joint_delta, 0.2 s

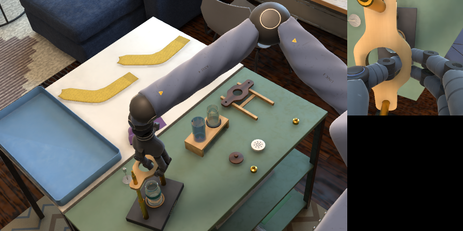R joints 118 -6 -115 88 -64 29 -26, 694 242 253, 0 -2 -100, -86 -50 1, 6, tips 0 -14 176, 15 14 178, -15 15 177. Torso joints 684. Camera -234 614 1576, 60 -31 -73, -56 -82 -11

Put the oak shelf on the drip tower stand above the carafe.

R496500499501502496501494t500521490i500479491m500483493
